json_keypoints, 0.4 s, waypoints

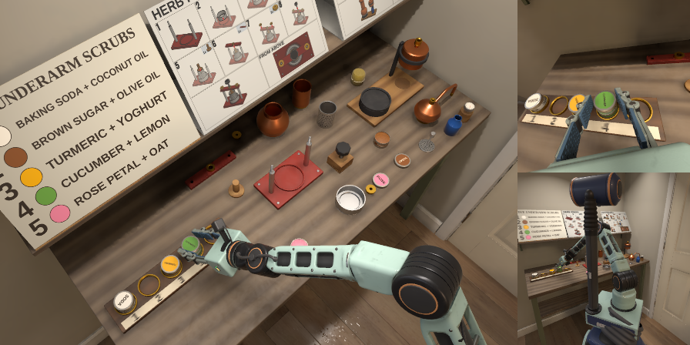R 300 702 74, 22 76 -62, 96 -28 0, 51. Base. Camera -103 410 1174, 51 14 -85, 26 -97 0
{"arm": {"points": [274.4, 611.0, 148.2, 265.9, 711.8, 74.5, 334.4, 692.2, 74.3]}, "base": [0.0, 0.0, 0.000]}

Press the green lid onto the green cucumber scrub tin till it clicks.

{"arm": {"points": [273.2, 608.5, 140.6, 270.1, 707.2, 66.0, 328.4, 690.6, 66.1]}}
